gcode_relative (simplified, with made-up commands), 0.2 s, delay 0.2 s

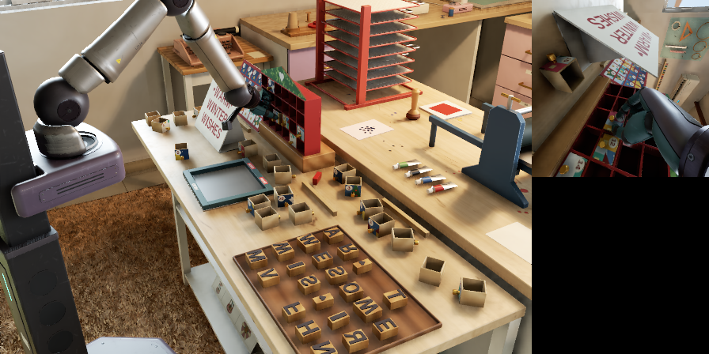R 719 40 126, 76 -23 -61, 29 96 0, 5, tips 15 32 123, 16 59 125, 6 43 74, -10 40 66, -22 39 59. Base. Camera -339 -1151 788, 57 66 -49, 75 -66 -3

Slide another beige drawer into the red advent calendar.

G91 G1 X0.7 Y0.2 Z0.6 A0.0 B0.0 C0.0 S6.9
M100 (thumb) -0.8 -8.3 2.6
M100 (index) -1.3 9.2 2.7
M100 (middle) -1.1 0.0 2.4
M100 (ring) 0.0 0.0 2.9
M100 (little) -0.5 0.0 2.5
